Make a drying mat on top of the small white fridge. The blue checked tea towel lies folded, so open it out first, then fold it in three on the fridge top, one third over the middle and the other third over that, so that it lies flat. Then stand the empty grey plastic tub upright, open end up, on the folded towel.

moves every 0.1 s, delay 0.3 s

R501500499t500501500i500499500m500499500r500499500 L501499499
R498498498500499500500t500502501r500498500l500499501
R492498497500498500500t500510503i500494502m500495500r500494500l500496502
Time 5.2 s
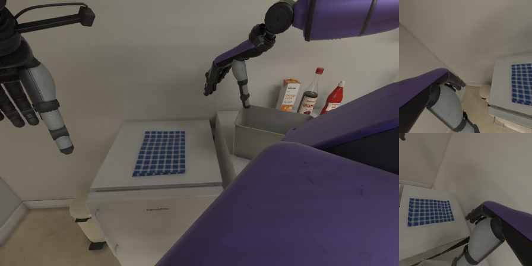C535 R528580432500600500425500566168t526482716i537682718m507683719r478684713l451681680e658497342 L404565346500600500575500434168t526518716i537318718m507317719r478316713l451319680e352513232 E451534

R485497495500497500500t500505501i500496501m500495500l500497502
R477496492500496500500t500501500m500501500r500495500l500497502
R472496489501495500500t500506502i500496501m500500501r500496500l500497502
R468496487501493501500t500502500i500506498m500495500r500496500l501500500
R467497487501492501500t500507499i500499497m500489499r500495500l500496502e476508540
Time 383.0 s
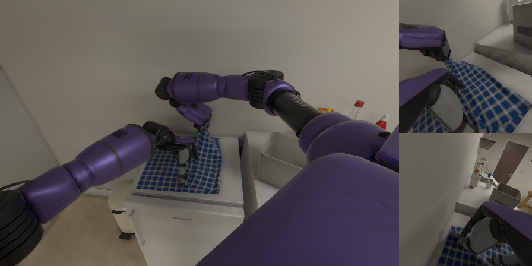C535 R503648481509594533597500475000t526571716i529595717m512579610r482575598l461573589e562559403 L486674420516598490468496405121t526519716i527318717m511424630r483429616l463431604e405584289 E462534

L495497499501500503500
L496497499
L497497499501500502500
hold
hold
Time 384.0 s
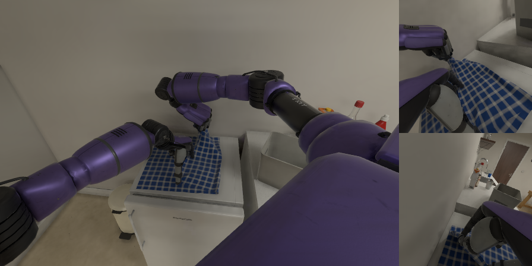C535 R503648481509594533597500475000t526571716i529595717m512579610r482575598l461573589e562559403 L482673421510599492469496405121t526519716i527318717m511424630r483429616l463431604e404582289 E462534

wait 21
L498497501500500501500
L496495504500500502500
L492493507501500503500
L490491508501500503500
L488487505502499503500
L487483501502499503500
L485479497502499503500
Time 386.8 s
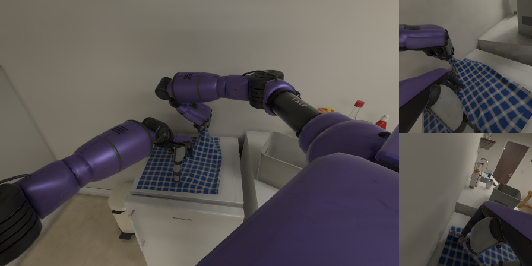C535 R502648481509594533597500475000t526571716i529595717m512579610r482575598l461573589e562559403 L479672424507599492468495405121t526519716i527318717m511424630r483429616l463431604e407580290 E462534

L485478494501499502500
L485481493501499502500
L485486492
L483490492499499500500
L482491492t500498501i500502501
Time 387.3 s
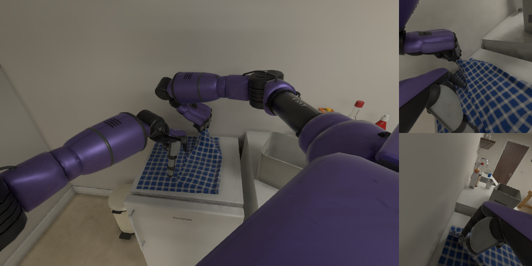C535 R503648481509594533597500475000t526571716i529595717m512579610r482575598l461573589e562559403 L471663425503600496471497404121t526519716i527318717m511424630r483429616l463431604e397574289 E462534

L482492491498499500500t500499500i500501500e493507497
L483493490498498500500t500498501i500502501
L483495489
L482494489499499500500t500498501i500499500
L481495487499498500500
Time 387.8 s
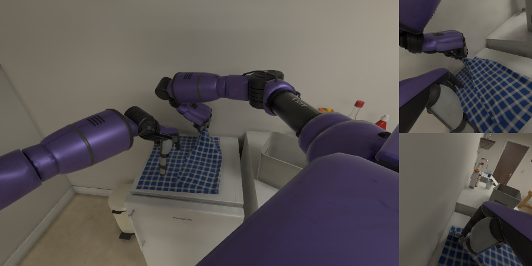C535 R503648481509594533597500475000t526571716i529595717m512579610r482575598l461573589e562558403 L462657421503600498473498404117t526517716i527323719m511424630r483429616l463431604e386571285 E462534

L482495485498498499500t500497501i500503501
L481495485498498499500
L480496484498498500500t500496500i500501500
L479497483498498500500t500498501i500503501m500500499r500500499l500500499
L480497482498498500500t500490502i500511502m500500495r500500496l500500496
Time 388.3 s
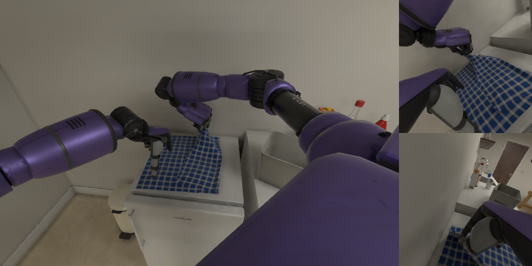C535 R503648481509594533597500475000t526571716i529595717m512579610r482575598l461573589e562558403 L453655415504600499477500403115t526515717i527324719m511424630r483429616l463431604e375570281 E462534

L480497481498497499500t500499500i500502500m500500501r500501500l500501500
L480498480498497499500t500492501i500506501m500500498r500500498l501500498
L478499480498498499500t500503498i500497498m500500503r500500502l500500502
L478499479498498499500t500500499i500500499l500500502
L480499479497498499500t499500499i499499499m500500502
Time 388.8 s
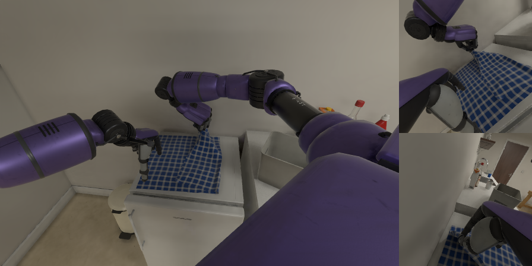C535 R503648481509594533597500475000t526571716i529595717m512579610r482575598l461573589e562558403 L442653407505600500482501402102t527506719i527332721m511424627r483430613l463432602e362569273 E462534

L483500481497498499500t499496500i499504500
L487500485t500496500
L491501489498499500500t500494501i500505501m500500498r500500499l501500498
L495501494t501485502i501514502m500500494r500500495l501499495
L499501497t500498500i500501500m499500500r500499500l501500500
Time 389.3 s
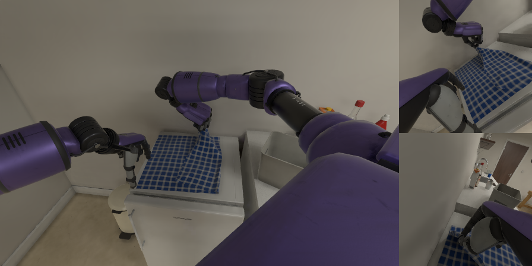C535 R503648481509594533597500475000t526571716i529595717m512579610r482575598l461573589e562558403 L430652396507600501487502401098t526503718i526334720m511424630r483430615l462432604e347569262 E462534

Lt500495500i500505500m500500498r500499498l500499499
Lt499508498i500491498m500500504r500500503l500500503
hold
hold
Lt500502500
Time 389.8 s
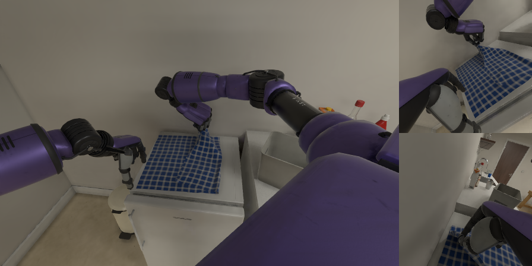C535 R503648481509594533597500475000t526571716i529595717m512579610r482575598l461573589e562558403 L428653394508600499488500401085t527494719i526342721m511424627r483429613l463431602e346569261 E462534

L501500498
hold
hold
hold
L504499499t500498500i500503500
L508499499500501501500t500491501i500509501m500500496r500500497l500500497
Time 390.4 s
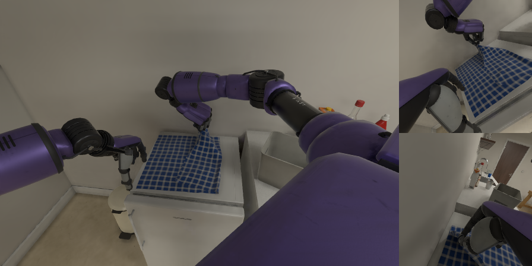C535 R503648481509594533597500475000t526571716i529595717m512579610r482575598l461573589e562558403 L428653394507600499488500401096t526502718i526335719m511424630r483430615l463431604e346569261 E462534

L512499499500503501500t500495500i500505500m500499500r500500501l501500500
L514499500501504502500t500493500i500507500m500500501r500500501
L517500500501504502500t500491499i500509499l500500502
L519501500501504502500t500498500i500503500l499500500e514510509
L520501500502505502500t501487500i501513500m500500496r500499496l500500497
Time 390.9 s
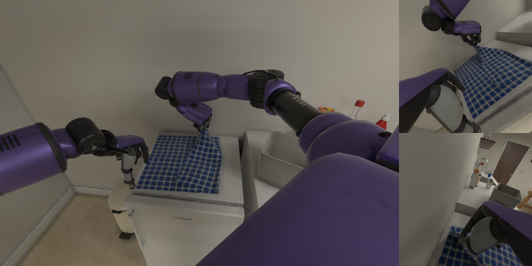C535 R503648481509594533597500475000t526571716i529595717m512579610r482575598l461573589e562558403 L432653394506600499485500401086t526495718i526342720m511424629r483430615l463432603e348568263 E462534

L520502500502505501500t500495500i500508500m501500500r499500500l501500500
L520503500502505501500t500490500i500512500m500500501r500500501
L519502501502505501500t499490500i499507500
L518501501502505501500t500490500i500511500
L518501500502505500500t500491500
